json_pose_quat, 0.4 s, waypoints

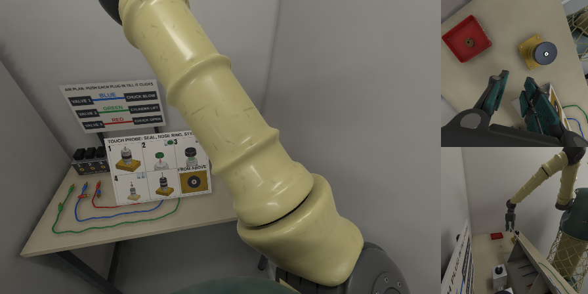R 584 -526 175, 0 1 -100, -25 97 1, 33. Base. Head -40 40. Camera 116 -55 737, 59 -49 -64, -64 -77 0
{"arm": {"position": [0.584, -0.526, 0.175], "rotation": [0.001, -0.127, 0.992, 0.004], "gripper": 0.033}, "base": [0.000, 0.000, 0.000], "head": [-0.690, 0.698]}

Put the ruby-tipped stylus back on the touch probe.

{"arm": {"position": [0.658, -0.550, 0.156], "rotation": [0.004, -0.536, 0.844, 0.001]}, "head": [-0.687, 0.697]}
